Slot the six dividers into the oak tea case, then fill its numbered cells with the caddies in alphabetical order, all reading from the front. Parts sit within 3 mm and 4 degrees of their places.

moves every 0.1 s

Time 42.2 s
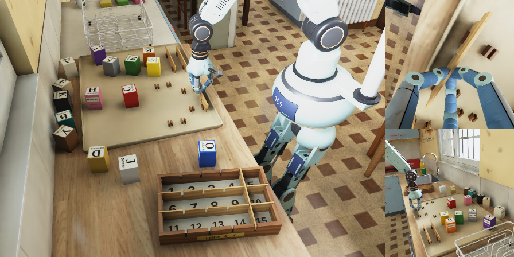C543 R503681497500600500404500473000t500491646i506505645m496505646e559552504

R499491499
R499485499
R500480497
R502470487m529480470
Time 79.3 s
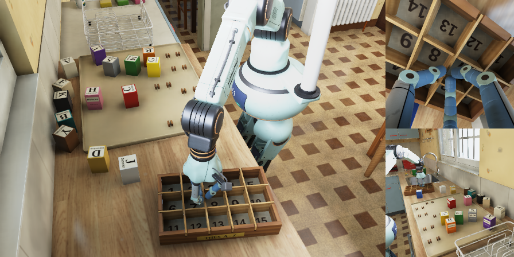C543 R504676374502600492400501490013t500483646i511507645m489508645e534582454

R498481503t500495500i508504501m492503501
R494479508t500500501
R482481523500498499500
R470485538500495498500t500494500i507503500m493504500
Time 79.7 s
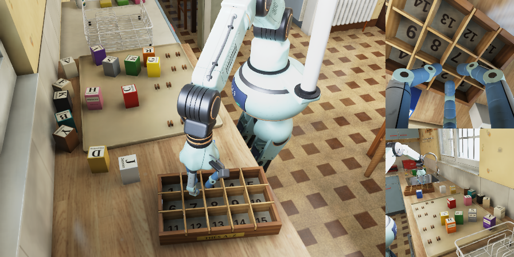C543 R500668379502600492401501489027t500478647i518511646m482511646e533576458

R463493547501491496500t500491500i509504500m491505500
R460499550502487495500t500495500i505502500m495503500
R460500552503483493500t500487500i512507500m488507500
R460498553504481492500t500494500i505503500m495503500
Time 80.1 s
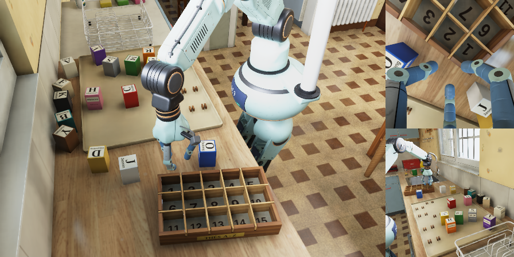C543 R484666400511599495405509471046t500469647i527515646m473515646e524570469

R458498553505479492500t500486500i512508500m488507500
R458499551506479492500t500491500
R458499549506479493500i507504500m493504500
R459500547507479493500
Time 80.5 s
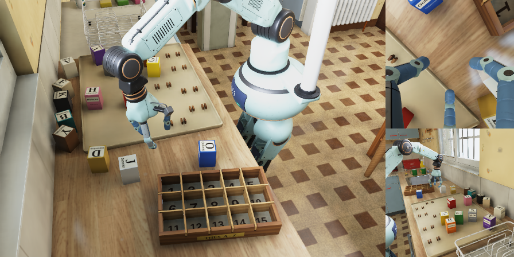C543 R468665420521598505417521448070t500456647i537522646m463521646e512575475

R457501548508478494500
R454502548508478494500
R454500549508478495500
R456499550509479496500
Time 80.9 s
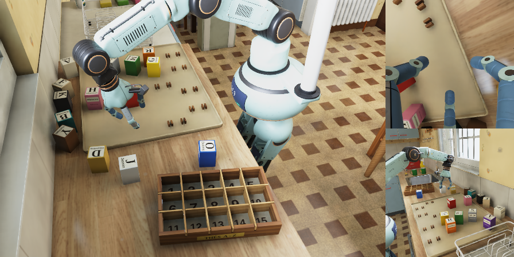C543 R447665444526593524444535425073t500455647i538522646m462522646e500588479

R459499548510479496500
R460501547510478497500
R459500549510477498500
R459498550510478499500
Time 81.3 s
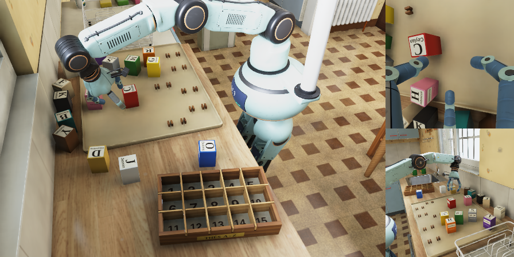C543 R429664466520588543472548417073t500455647i539522646m462522646e492600483

R458498551511478500500
R457499550511477500500
R456499550511477501500
R456499551511477502500
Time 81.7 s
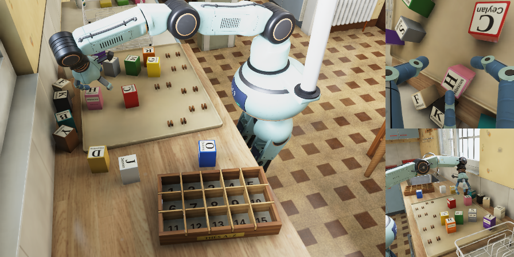C543 R411663489504580559500559420074t500455647i539522646m462522646e487607489

R456499550510477503500
R456499548510477504500
R458501547510476505500
R458503547509476506500
